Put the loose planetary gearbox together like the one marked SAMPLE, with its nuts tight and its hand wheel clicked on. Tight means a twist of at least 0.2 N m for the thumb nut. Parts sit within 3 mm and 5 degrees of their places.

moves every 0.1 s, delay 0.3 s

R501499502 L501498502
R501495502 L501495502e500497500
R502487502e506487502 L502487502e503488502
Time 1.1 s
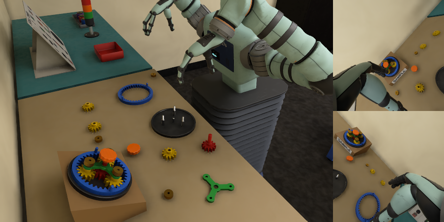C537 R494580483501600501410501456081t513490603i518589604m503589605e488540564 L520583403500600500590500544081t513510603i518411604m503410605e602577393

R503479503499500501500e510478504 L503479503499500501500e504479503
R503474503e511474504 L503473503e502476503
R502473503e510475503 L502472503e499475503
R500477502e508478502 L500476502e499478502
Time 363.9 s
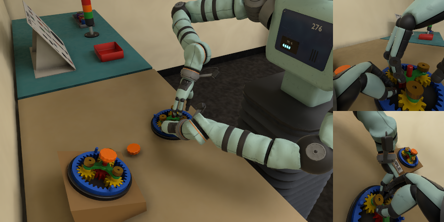C537 R515633433501600502454502411036t513515605i518563605m503564606e517573526 L504649427508573568599499488000t513469604i513452606m506463562e587609357

hold
R501505496501514500500 L506496502500502501500
R501512493500525501500 L509495505499504501500
R502511494500520501500 L508497504499504500500
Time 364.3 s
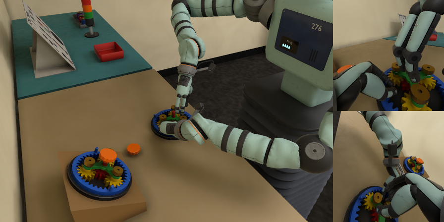C537 R515631434500600501461501408036t513515605i518563605m503564606e517571527 L503649426508573568599499490000t513469604i513452605m506463562e587609357

R502508497500510501500 L505498503500503500500
R502505499 L503499501
hold
R501499500500500500500
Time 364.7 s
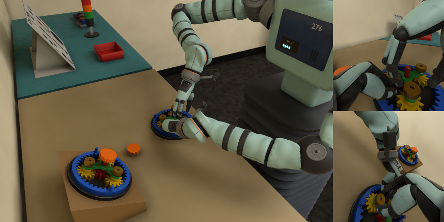C537 R515636432500600501437501422036t513515605i518563605m503564606e517580522 L506649428511573567599500484000t513469604i513452605m506463562e587609356

hold
hold
L500500499
L499502498
L500503498
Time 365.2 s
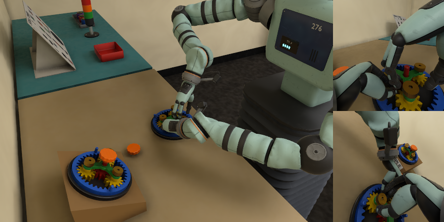C537 R515637432500600501437501422036t513515605i518563605m503564606e517580522 L506649428511573567599500484000t513469604i513452605m506463562e588609356

L502504498
L502504499
L501498500
Lt498501500m499500500
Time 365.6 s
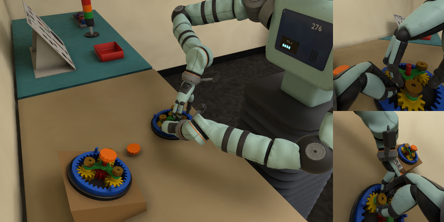C537 R515637432500600501437501422036t513515605i518563605m503564606e517580522 L506650427511573568599500484000t514469604i514452605m506463562e588609357

L501498500
hold
hold
hold
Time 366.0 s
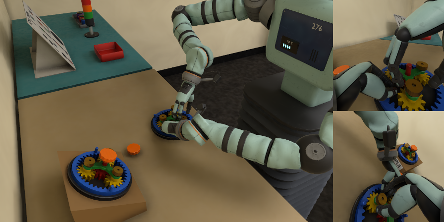C537 R515637432500600501437501422036t513515605i518563605m503564606e517580522 L506650428511573567599500484000t513470604i514452605m505463562e587609357

L502500500
L502503499
L502505499t499500501
L501506500
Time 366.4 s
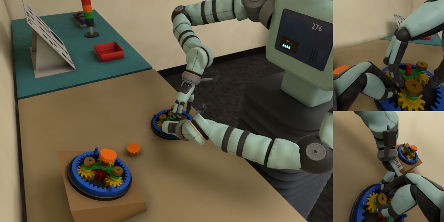C537 R515637432500600501437501422036t513515605i518563605m503564606e517580522 L506650427511573567599500484000t513470604i514452605m505463562e587609357

L501507501
L502508501t496501500i499499500
Lm501500500
hold
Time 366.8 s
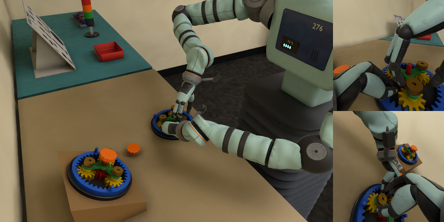C537 R516637432500600501437501422036t513515605i518563605m503564606e517580522 L506650427511573568599500484000t515469605i514452605m505463562e588609357

Lt494502500
L502508500i498498500
Lt494502500m500501500
Lt493502500
R500500499 L502509500i499498501
R499503498
R499506497499500500500 Lt492502500
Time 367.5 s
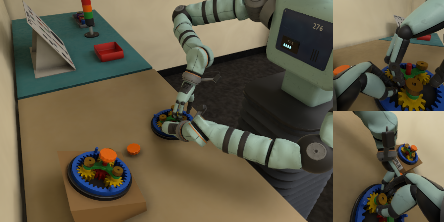C537 R516637432500600501437501422036t513515605i518563605m503564606e517580522 L506650427510573568599501484000t515469604i513452605m505463562e588609357

R499506498 Li498497501
R499504500t500505500i500495500m500494499 Lt491502500
R500502500 Li498496501
Rt500505500i500495500m500494500 Lt490502499
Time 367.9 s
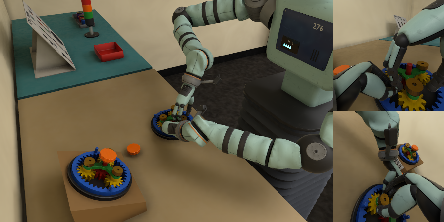C537 R515639431500600501437501422036t513515605i518563605m503564606e517582522 L506650427510572568599501484000t515469605i514453605m505464562e588609358

Rt500504500i500495500m500495500 Lm500499500
Rt500504500i500495500m500496500 Lt489502499i498495501
Rt500503499i500499499m500500499
R500499500t501510497i499496498m500499499 Lm500500501
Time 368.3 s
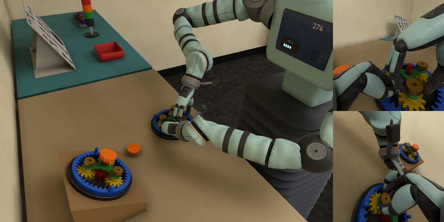C537 R515640431500600500437500422024t513520605i518557605m504557605e518583522 L506650427510572568599501484000t515470604i514453605m505464562e588609358

Rt501519494i499490497m500496498 Lt489502500
Rt502522492i499487496m500493498 Lt493501500i499498501
R499498499500503500500t501515496i500491498m500496499 Lt497495499i500505499m500500499
R499498499500509500500t502518494i500489496m500494498 Lt499490496i502510496m500500497
R500498499500509500500t502521493i499488496
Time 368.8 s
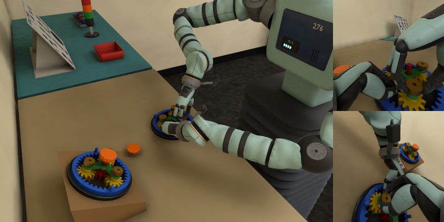C537 R515640431500600500437500422019t513523604i518554605m503555604e518583522 L506650427510572568599501484000t514469604i513453605m505463563e588609357

R500498500500505500500t503522492i499487496m501493498 Lt499495499i501506498m500500497
Ri499488496 Li500503499
Rt504522492 Lt499494498i501506498m501500497
Rt504522492i498486495m500492497 Lt498497499i500504499
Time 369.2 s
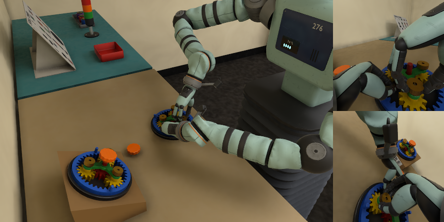C537 R515640431501600500430501429018t512523604i518553604m503554604e518585521 L505651427510573568599502484000t515465603i515456604m505463561e588609358

R500499499500503500500t504521493i498487495 L503509501t498500500i500501500m501500497
R500499500500509500500 Lt498501500i500499500
R499499500500510500500t504519494i499489497m500493498 Lt498502500i500498500
Rt504517495i500490497m500494498 Lt497502501i499498501m500501499
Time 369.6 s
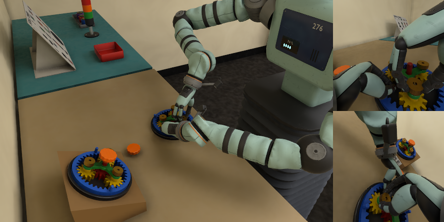C537 R515640431501600500429501430017t512524604i518553605m504554605e518585521 L505651427510573567599502484000t515464603i515457604m505462559e588609358

Rt505515496i500492498 L503509501500500497500i499498501m500501501
Rt505513497 Lt498499500i500501500
R500499500t504510498i499496499m501496499 Lm500500499
R500499500501503500500t503508498i499497499m501497499 Lt497501500i499499500m500500499
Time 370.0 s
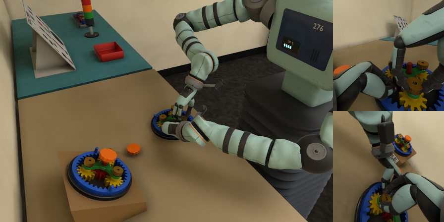C537 R515640431501600500422500437016t511524604i518552605m503553605e518587519 L505651427510573568599502484000t516465603i515456604m505463557e588609358

R500499500501508500500t501507498i499498499 Lt497502500i499498500m501500500
R501499500500508500500t501506499 Li499498501m501500501
Rt501508498 Lt497502501i499498501
Rt502512497i499494499m500494498 Lt498498500i500501500m500500501
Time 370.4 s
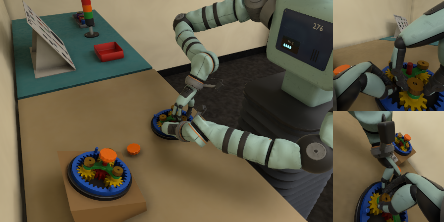C537 R515640431501600501420501440019t513522605i518553605m504554605e518587518 L505651427510573568599501484000t516465603i515456604m505463557e587609358

Rt502515496i499492498m500493497 Lt498496499i500503499m500500499
Rt502516496i499491498m500492497 Lt498498499i500501499m500500498
R500499501500503500500t502515496 L502509501t497500500i499500500
R499499501500508500500t502513496i499493497 Lt497501500i499499500m501500500
R499500501500508500500t502511497i499494498m500494498 Lt497499500i499500501
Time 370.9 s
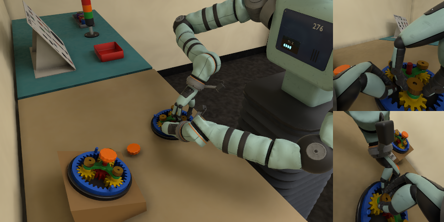C537 R515640431501600501417501444018t513523605i518553605m503555606e518589517 L506651427510573568599501484000t516465603i515456604m505463557e587609358

Rt502508498i499496499
Rt502509498
R500499501t500508498i500496499m500496499 Lt498500500i500499500
Rt499506498i500497499m500497499 L503509501t498501500i500498500
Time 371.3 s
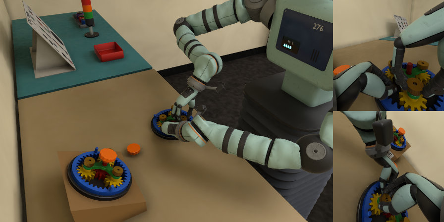C537 R515640431501600500413501451018t513523605i518553605m503555606e518590515 L505650427510573568599501484000t515466604i514456604m505463557e587609358

Li499497500m500500501
R500499501500503500500t499503499i500499499m501498499 Lt497502500i499497501m500500502
R500500501500508500500i500498499m501497499
R500500501500508500500t499508499i499495499m501495499 Lt497500500i499500501
Rt500513497i499492498m500493498 Lt498497499i500502499m500499500
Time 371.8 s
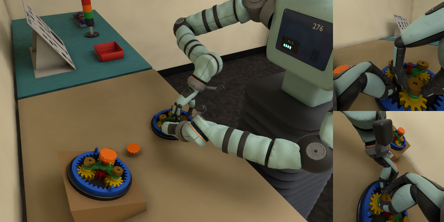C537 R515640431500600500412501452016t514525604i518553605m503554606e519591515 L506651427510573568599501484000t516466603i514456604m505463558e587609358

Rt501517495i499489497m500492497 Li500502499m500499498
Rt501513496i500492497m500494497 Lt498498500i500500499
Rt501509497i500494498m500495498 Li500499500
R500499500500503500500t500506499i499496499m500496499 Lt497497499i500502500
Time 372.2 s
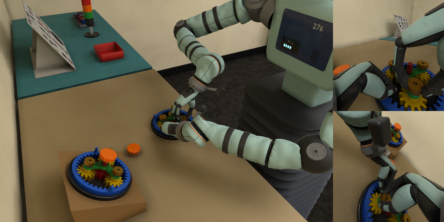C537 R515640431500600500409500459016t513525604i518553605m503554606e519592514 L505651427510573568599501484000t516466603i514457604m505463558e587609358

R500499501500508500500t500505499i499497499m501497499 Lt497496498i500503499m500500498
R500500501500508500500 Li500503500
Rt500505499i499497499 Lt497498499i500501500m500500498
Rt500503499
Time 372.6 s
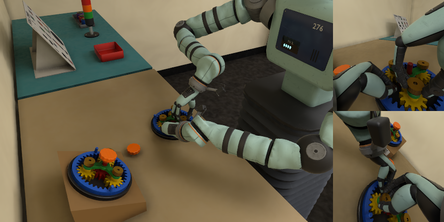C537 R515640431500600500407501464019t513523605i518554605m503555606e519593512 L505651427511573568599501484000t516466604i514457604m505462557e587609358

Ri500498500 Li500499500
Rt500506498i500497499m500497499 Lt497500501i499498501m501501500
Rt500503500i500499500m500499500 Lt497500500m501501501
R500498500t500498501i500501500m500501501e498496499 Lt498498500i500501500
Rt500497500i500502500m500503500 Lt498499500i500499500
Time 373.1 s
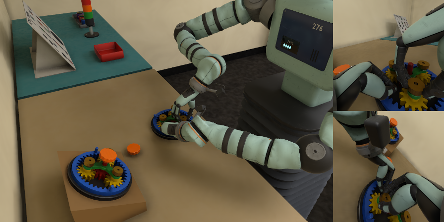C537 R515640431500600500405500467017t513524604i518553605m504554605e519594512 L505651427511573568599500484000t516465603i515457603m505462555e587609358

Rt500496500i500503500m500503500 L503509501t497501500
Rt500497500i500503500m500504500 Lt497502500i499498501m500500501
Rt500494500i500506500m500506500 Li499497501
Rt500494500i500507500m500507500 Lm500500502
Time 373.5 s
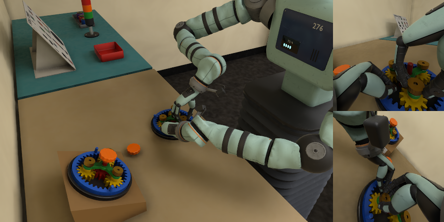C537 R515640431500600500405500467020t513522604i518555605m504556606e519593511 L505651427510573568599501484000t516465603i515457604m505463556e587609358

Li499498501
Lt498497500i500501500m500500501
Lt498494498i501505498m500499498
R499499501m500500499 Lm500500498
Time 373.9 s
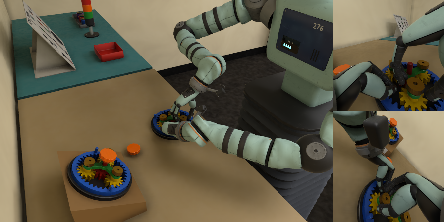C537 R515640431500600500405500467032t512517605i518561605m504562606e519593511 L506651427510573568599501484000t516466603i515457604m505464557e587609358

R498499501 Lt497497499i500502499m500500497
Lt497498499i499500500m501500498
hold
Lm501500500
Lt497497499i500501500
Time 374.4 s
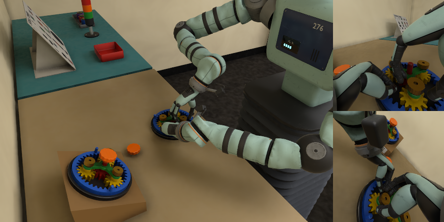C537 R515640432500600500405500467035t512515605i518563605m504563605e519593512 L505651427510573568599501484000t517465603i515457603m505463555e587609358

R500499500500497500500 Lt497494498i500504499m500499499
R500500500500483500500
R501500500501469500500
R501500500500462499500 Lt497495498i500503499m500500499
